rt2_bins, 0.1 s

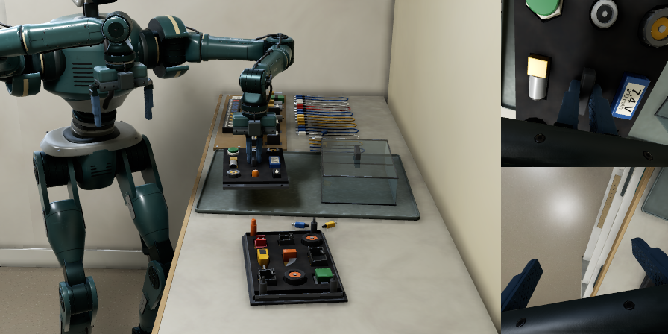R 465 -64 269, 0 0 -100, 0 100 0, 110. L 450 285 101, 0 0 -100, 44 90 0, 13. Base. Camera 1997 -538 772, -82 43 -37, 46 89 0

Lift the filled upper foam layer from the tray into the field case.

0 128 128 128 128 128 128 0 135 131 128 128 129 131 254 128 128 128
